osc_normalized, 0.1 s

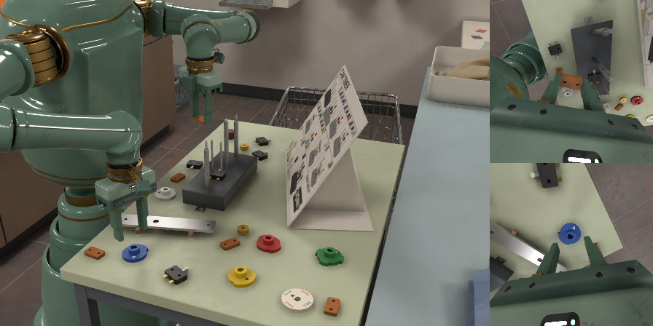R 336 -348 67, 0 0 -100, -44 -90 0, 48. L 347 32 172, 0 0 -100, 89 -46 0, 39. Base. Camera 814 -1149 662, -26 86 -44, 96 29 0

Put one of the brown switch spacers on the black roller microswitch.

[0.000, 0.000, 0.000, 0.000, 0.000, 0.000, 0.13, 0.045, -0.058, 0.016, -0.002, -0.004, 0.109, 0.48, 0.000, 0.000, 0.000]
